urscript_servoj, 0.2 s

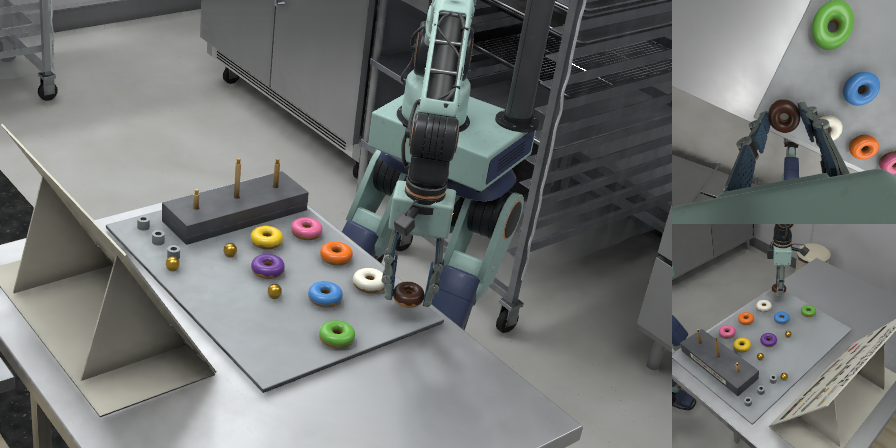R joints -28 37 -1 90 0 53 2, 512 252 60, 0 0 -100, 43 -90 0, 51. Torso joints 343. Base. Camera 1871 941 1098, -72 -45 -52, -57 81 9
servoj([-0.4934, 0.6454, -0.0142, 1.5762, 0.0066, 0.9165, 0.0377])
rq_move(161)
set_torso([0.343])
set_base([0.000, 0.000, 0.0000])

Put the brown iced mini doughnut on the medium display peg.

servoj([-0.4925, 0.6053, -0.0130, 1.5497, 0.0050, 0.9857, 0.0388])
